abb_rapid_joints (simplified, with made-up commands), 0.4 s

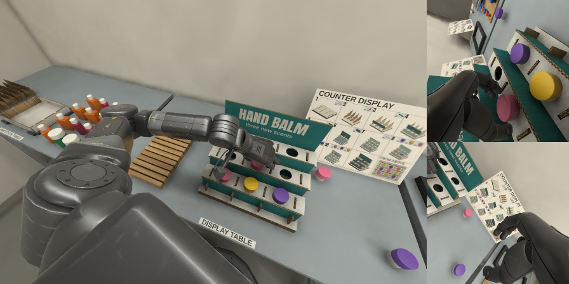R joints 100 69 -59 128 91 -91 23, 359 -250 1258, 13 -18 -98, 83 55 1, 57, tips 15 11 124, 24 82 125, 7 83 125, -10 40 66, -21 39 60. L joints 52 55 -65 130 46 -57 -10, 406 124 1004, 47 12 -87, -26 97 -1, 57, tips 15 -11 124, 24 -83 125, 6 -83 125, -10 -40 63, -22 -39 59. Torso joints 384. Base. Head 38 49. Camera 53 47 1474, 52 40 -75, 61 -79 0
T_ROB_R: MoveAbsJ [100.4,68.6,-59.0,127.9,91.4,-90.8,22.7], v10, fine, tool0;
T_ROB_R: g_MoveTo 56.9;
T_ROB_R: Set_thumb [15.2,10.7,124.4];
T_ROB_R: Set_index [24.0,82.3,125.2];
T_ROB_R: Set_middle [6.6,83.0,125.3];
T_ROB_R: Set_ring [-9.8,40.2,65.6];
T_ROB_R: Set_little [-21.5,38.7,59.8];
T_ROB_L: MoveAbsJ [52.3,54.9,-65.3,130.4,46.1,-56.9,-9.7], v10, fine, tool0;
T_ROB_L: g_MoveTo 56.6;
T_ROB_L: Set_thumb [15.0,-11.2,124.4];
T_ROB_L: Set_index [24.1,-83.0,125.4];
T_ROB_L: Set_middle [6.4,-82.6,125.4];
T_ROB_L: Set_ring [-9.7,-40.2,63.4];
T_ROB_L: Set_little [-21.6,-39.2,58.5];
Set_torso [384.1];
Set_base [0.0,0.0,0.0];
Set_head [37.7,48.8];

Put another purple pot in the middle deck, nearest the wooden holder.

T_ROB_R: Set_thumb [15.1,10.6,124.4];
T_ROB_R: Set_index [23.9,82.2,125.2];
T_ROB_R: Set_middle [6.6,83.2,125.3];
T_ROB_R: Set_little [-21.3,38.7,59.9];
T_ROB_L: MoveAbsJ [59.5,56.4,-63.3,134.4,53.8,-62.0,-7.9], v150, fine, tool0;
T_ROB_L: g_MoveTo 56.5;
T_ROB_L: Set_thumb [15.0,-11.0,124.3];
T_ROB_L: Set_index [24.1,-83.2,125.4];
T_ROB_L: Set_middle [6.4,-82.8,125.4];
T_ROB_L: Set_ring [-9.7,-40.2,65.4];
T_ROB_L: Set_little [-21.3,-38.6,59.9];
Set_base [-0.2,0.1,0.0];
